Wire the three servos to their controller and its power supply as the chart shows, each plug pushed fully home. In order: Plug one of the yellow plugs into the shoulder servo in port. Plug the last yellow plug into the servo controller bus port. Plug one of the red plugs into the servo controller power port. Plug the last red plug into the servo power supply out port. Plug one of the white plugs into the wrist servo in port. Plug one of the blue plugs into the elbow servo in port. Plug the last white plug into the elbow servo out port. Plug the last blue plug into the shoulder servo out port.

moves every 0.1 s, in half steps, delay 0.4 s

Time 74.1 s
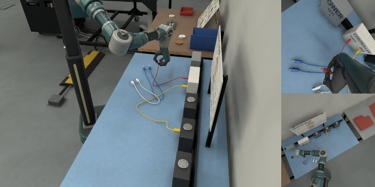C539 R522685555437577511573563473001t518534606i519555608m507546562r490543556l478542551e473621502

R546514539485564481500
R547516535486564477500
R550518532488562476500
R550518530488560473500
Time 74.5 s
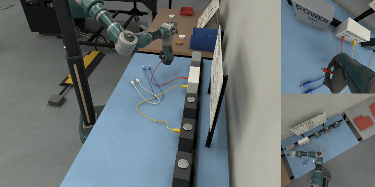C539 R532688566454584530555553435001t518534606i519555608m507546562r490543556l478542551e479626512

R550518527488560470500e518518554
R550520524491560467500
R550522521492558466500
R549522517495556466500t501516491i503485490
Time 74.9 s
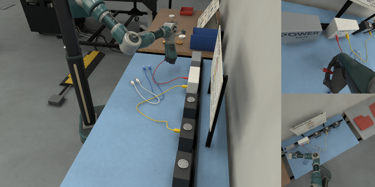C539 R543691572480591536530541414001t518534606i519555608m507546562r490543556l478542551e482631521

R546522514498552466500t502517490i504484489
R539522507499540473500
R530520502500526483500
R517510500502512490500
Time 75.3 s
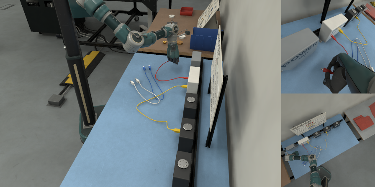C539 R557697578521593529493531405001t518534606i519555608m507546562r490543556l478542551e486636537

Rt501516491i503485490
Rt501514493i503487492
Rt501509496i502491495l500500499
Rt501508496i502492495
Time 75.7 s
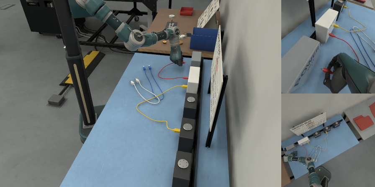C539 R566701578543588521474534410001t517534606i519555608m507546562r490543556l478542551e487638544

hold
Rl501500500
hold
R500498500
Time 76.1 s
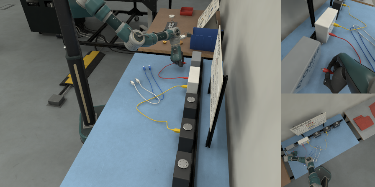C539 R567701578544587521474534410002t517534607i519556608m507546562r490543556l478542550e486638544

R504500499499502499500
R510502499499504499500
R513504499499506499500
R514502498500506497500
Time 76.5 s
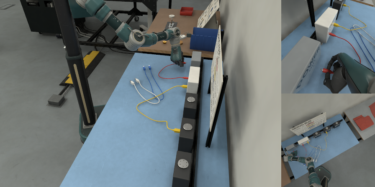C539 R567701578544588521474534410002t517534607i520556608m507546562r490543555l478542550e486638544

R514500498
R514498498
R510498499
R506498500
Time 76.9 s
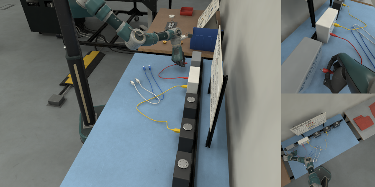C539 R569702578545587519472534410002t517534607i520556608m507546562r490543555l478542550e488637547

R504498499
R506498497
R509496497
R508496500t502510495i500491495l500500501
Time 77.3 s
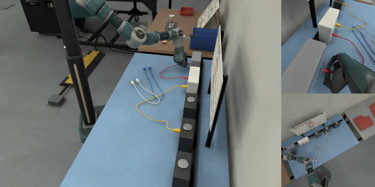C539 R573702577546587519471535411002t517534607i520556608m507546562r490543555l478542550e489636549

R507496502t503511494i500490494
Rt503513493i501488493
Rt504515492i503487492
Rt504516491i503485491
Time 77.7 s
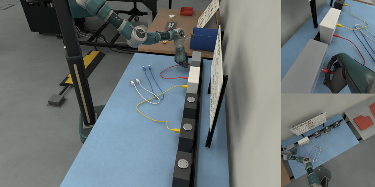C539 R574702576546587519471534411002t516534606i520556608m507546562r490543555l478542550e490635549

R504498502t504521487i504480486m500499501
R507498502t505522486
R511498500i505479485
R516496499
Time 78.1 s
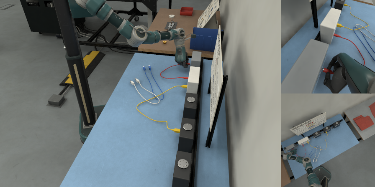C539 R574702577546587519471534411001t516535606i519556608m507546562r490544556l478542551e490635550

R518494496
R523492495
R524492494
R527490494
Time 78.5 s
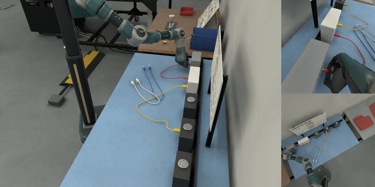C539 R575703577546587519471534411000t516535605i519556608m507545563r490544556l478542551e491634551

R527490494
hold
Rt508521488
hold
